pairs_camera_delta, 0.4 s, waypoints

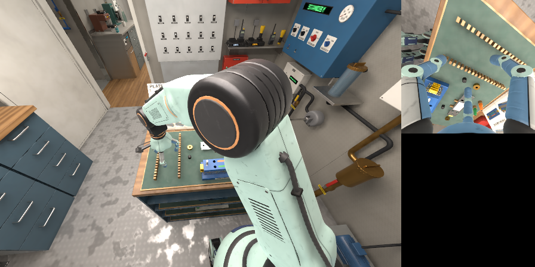R -167 102 639, -1 66 75, -10 -75 66, 91, tips 0 -53 147, 46 27 147, -46 27 147. Base. Head -5 49. Camera 680, 0 -66 -75

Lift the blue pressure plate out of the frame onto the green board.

position x=+146 y=-10 z=-16 rotation rx=-0.1 ry=+0.1 rz=-0.1 grip=+1 thumb thumb_x=+0 thumb_y=+0 thumb_z=+0 index index_x=+0 index_y=+0 index_z=+0 middle middle_x=+0 middle_y=+1 middle_z=+0 | base forward=+0 left=+0 turn_left=+0.0
